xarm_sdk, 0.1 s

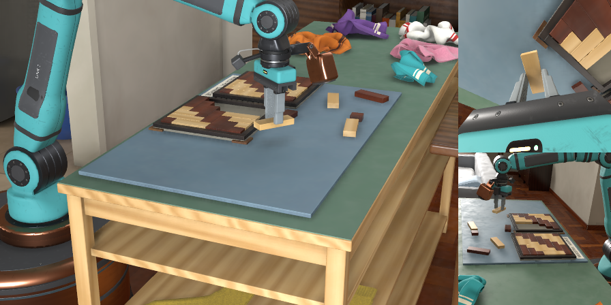R 761 -210 71, 0 0 -100, -60 80 0, 29. Camera 938 -1744 612, -17 91 -38, 98 18 -1
arm.set_servo_cartesian([760.6, -210.4, 70.6, 179.8, 0.1, -143.1])
arm.set_gripper_position(221)

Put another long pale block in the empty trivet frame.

arm.set_servo_cartesian([729.9, -170.8, 71.1, 179.8, 0.0, -155.6])
arm.set_gripper_position(147)
